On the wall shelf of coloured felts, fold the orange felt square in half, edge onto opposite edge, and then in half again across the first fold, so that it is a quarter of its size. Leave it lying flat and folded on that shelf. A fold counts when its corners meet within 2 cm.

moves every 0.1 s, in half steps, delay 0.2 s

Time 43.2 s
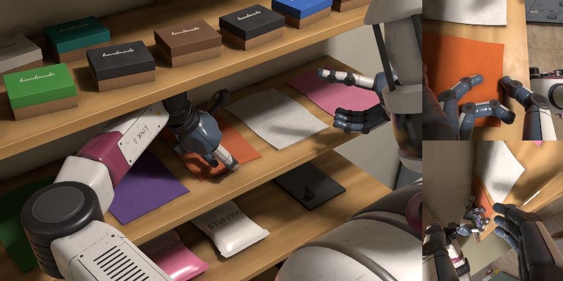C537 R562660483418553523551585486085t500407635i523510647m500510647r477510647e678641432 L504678471550582529552498415021t500518644i523399630m500479646r477522598e449634379

Lt500495499m500503500
Lm500504500
Lt500495499m500505500
hold
Lt500495500
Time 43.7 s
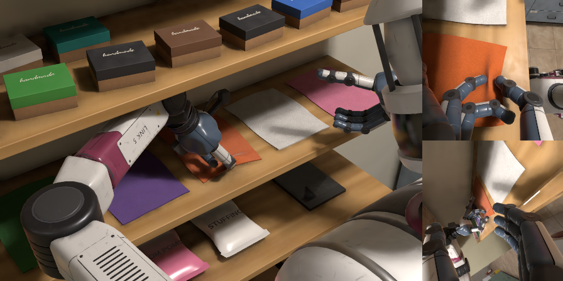C537 R562660483418553523551585486085t500407635i523510647m500510647r477510647e678641432 L504679471550582528552498415011t500512644i523399630m500484646r477522598e449634379

Lt500494500m500502501
Lt500492499m500505500
hold
Lt500494497m500510498
Lt500492496m500512496
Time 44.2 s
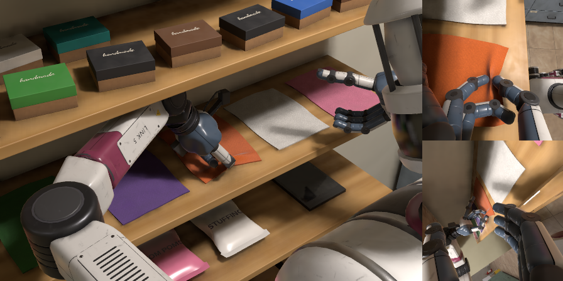C537 R562660483418553523551585486085t500407635i523510647m500510647r477510647e678641432 L504678471550582528552498415002t500507644i523399630m500488646r477522598e449634379

Lt500490494
Lt500488493
Lt500487493
Lt500486492
Lt500485492
L500510500t500483492
Lt500482490
Lt500480489
hold
Lt500481490
Lt500482490
Lt500484491
L499506502t500487493
L499502502t500489494
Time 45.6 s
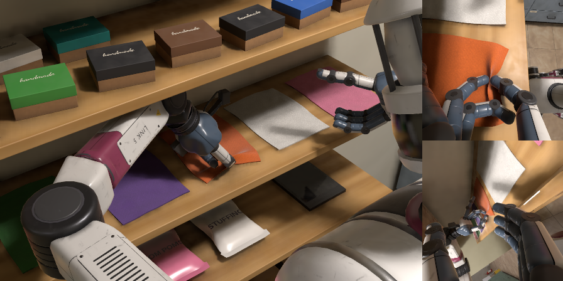C537 R562660483418553523551585486085t500407635i523510647m500510647r477510647e678641432 L504678471550582528552497415001t500505644i523399630m500487646r477522598e449634379

Lt500492495
Lt500495496
Lt500497497
hold
Lt500495496m500512496
Lt500489494m500514494
Lt500490494
Lt500491495m500513494
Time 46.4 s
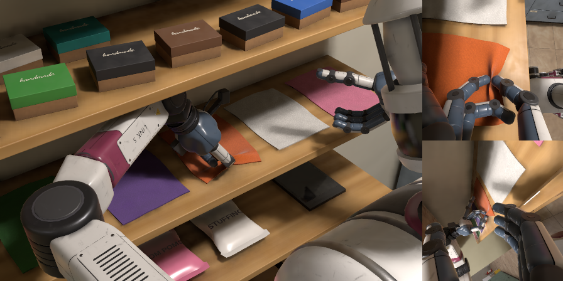C537 R562660483418553523551585486085t500407635i523510647m500510647r477510647e678641432 L504678471550582528552497415001t500507643i523399630m500488646r477522598e449633379

Lt500492496
hold
hold
Lm500514494
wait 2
L513498477502500497500
L526494455504500493500
L530492445506500492500
L530494445504502493500
L531496446503502495500
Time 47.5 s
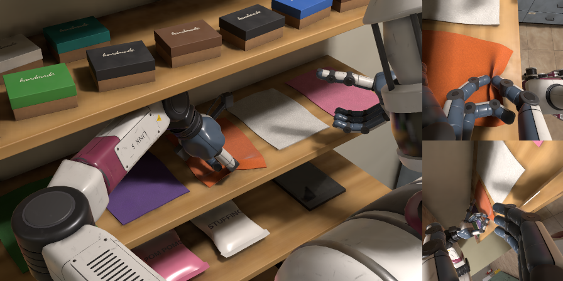C537 R562660483418553523551585486085t500407635i523510647m500510647r477510647e678641432 L508678465552580530552498415001t500507643i523399630m500488646r477522598e444634374

L530496448
L523488458504500491500
L516478472508500484500
L502470494513500477500
L487464515515500474500
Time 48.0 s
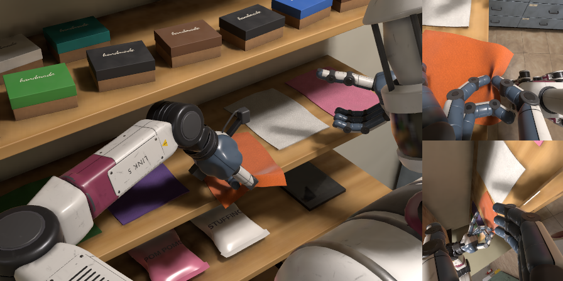C537 R562660483418553523551585486085t500407635i523510647m500510647r477510647e678641432 L515675452557575533552498415001t500507643i523399630m500489646r477522598e437635366

L476464532512500475500
L473468540512500479500
L477478538509500487500
L483488529506500492500
L490494515
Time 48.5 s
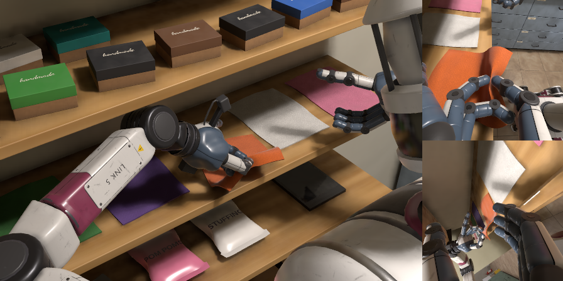C537 R562660483418553523551585486085t500407635i523510647m500510647r477510647e678641432 L511666458570558541552498414001t500507643i523399630m500489646r477522598e437642363

L497498505
hold
hold
hold
hold
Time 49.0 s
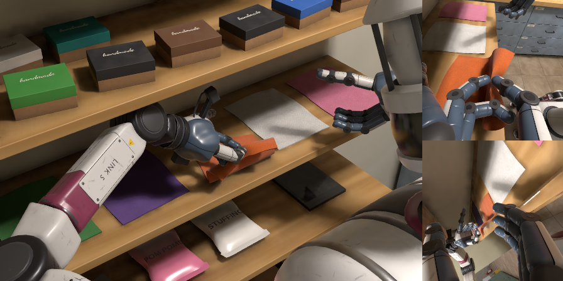C537 R562660483418553523551585486085t500407635i523510647m500510647r477510647e678641432 L509665461572556542552498414001t500507643i523399630m500489646r477522598e437643364

hold
hold
hold
L494500523502510501500
L490502544502520501500
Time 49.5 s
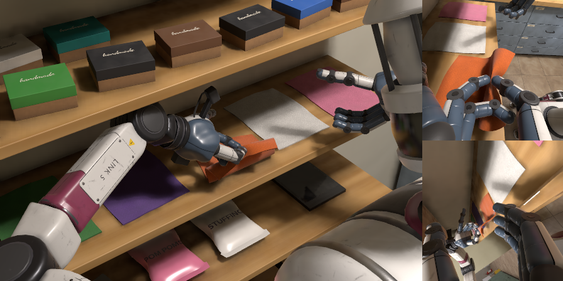C537 R562660483418553523551585486085t500407635i523510647m500510647r477510647e678641432 L509665461572556542552498414001t500507643i523399630m500489645r477522598e437643364

L488506554501520503500
L487510552501512506500
L483512547499504509500
L483518544497500512500
L484526542493500517500
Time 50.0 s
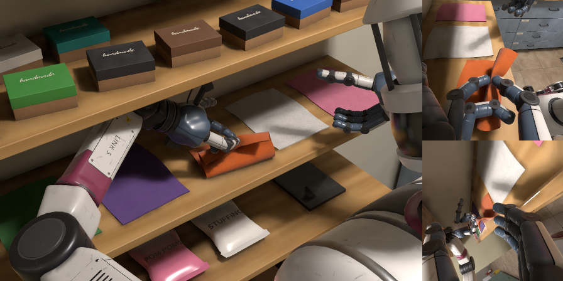C537 R562660483418553523551585486085t500407635i523510647m500510647r477510647e678641432 L506666473575558532540500408001t500507643i523399630m500489645r477522598e448642377

L486532539492500519500
L491528528492498519500
L496522517493498517500
L497510508
L498504503
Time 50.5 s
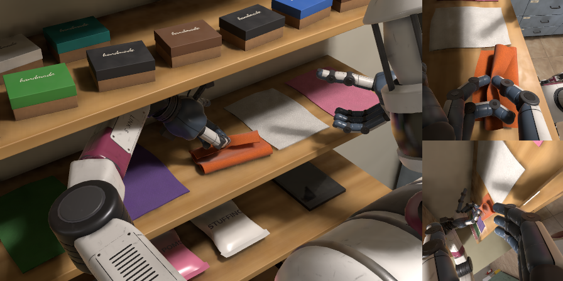C537 R562660483418553523551585486085t500407635i523510647m500510647r477510647e678641432 L503674481565570528540500408001t500507643i523399630m500489645r477522598e458637386

hold
hold
L504500493
L506500487
hold
hold
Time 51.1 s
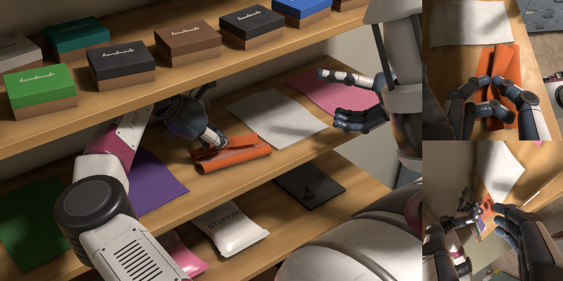C537 R562660483418553523551585486085t500407635i523510647m500510647r477510647e678641432 L503674481564572528540500408001t500507643i523399630m500489645r477522598e457637385

hold
Lt500510501m500491501
Lt500515502
Lt500516502m500490501
Lt500516501m500490501
Lt500516500m500490501
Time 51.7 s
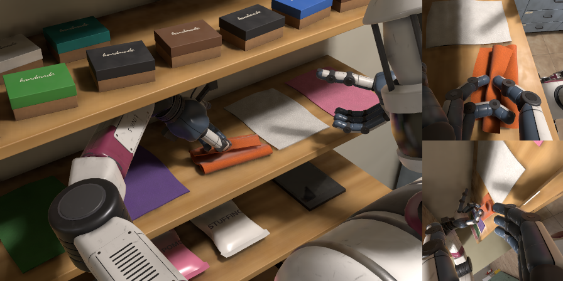C537 R562660483418553523551585486085t500407635i523510647m500510647r477510647e678641432 L503674480564571528540500408014t500515644i523399630m500483646r477522598e457637385

Lt500516499m500490500
Lt500512500m500490500
Lm500491500
hold
Lm500496500
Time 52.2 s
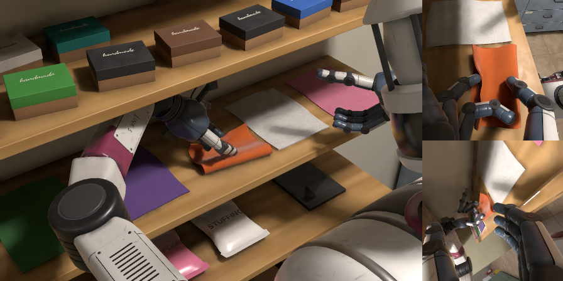C537 R562660483418553523551585486085t500407635i523510647m500510647r477510647e678641432 L503674480564571528540500408048t500535645i523399630m500469647r477522598e457637385

hold
hold
L498490499502500494500
L499478497506500487500
L501468491510500478500
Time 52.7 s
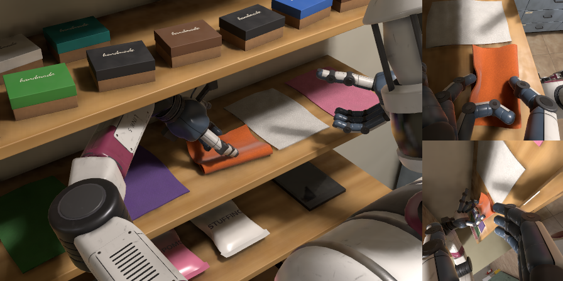C537 R562660483418553523551585486085t500407635i523510647m500510647r477510647e678641432 L503673480565570528540500408056t500537645i523399630m500464647r477522598e456638385

L502462479512498472500
L498470470510494478500
L497486479
hold
hold
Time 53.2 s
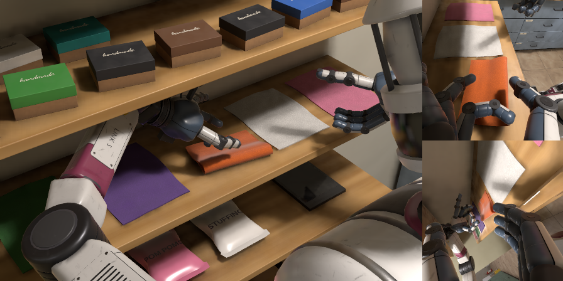C537 R562660483418553523551585486085t500407635i523510647m500510647r477510647e678641432 L503666476575556536543500410056t500537645i523399630m500464647r477522598e448643377

hold
hold
L514508490495502504500
L528516483489502505500
L533518479487504505500
